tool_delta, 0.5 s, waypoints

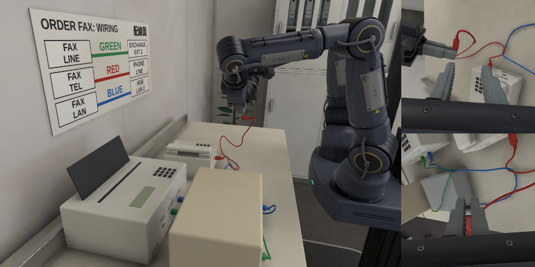R 148 268 934, -30 77 -56, 38 64 67, 7. L 131 194 806, 25 70 67, -14 71 -69, 35. Base. Camera 492, 1 34 94, 100 -2 0

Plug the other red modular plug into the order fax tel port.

R492466525510492489493 L500501538500500500500 B500500500
